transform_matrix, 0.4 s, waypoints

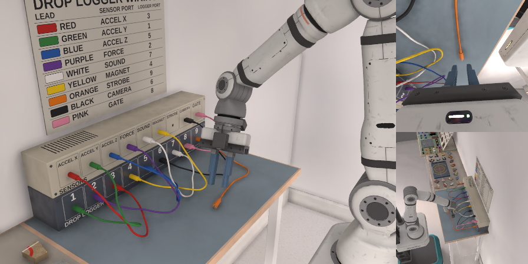R 402 88 884, -9 41 -91, -98 -20 1, 23. Camera -14 752 1340, 54 -75 -39, -81 -58 0
matrix: 0.180 -0.979 -0.094 0.402 -0.889 -0.203 0.411 0.088 -0.422 0.009 -0.907 0.884; gripper: 0.023

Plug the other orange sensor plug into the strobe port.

matrix: 0.191 -0.977 -0.098 0.400 -0.886 -0.214 0.412 0.091 -0.423 0.008 -0.906 0.835
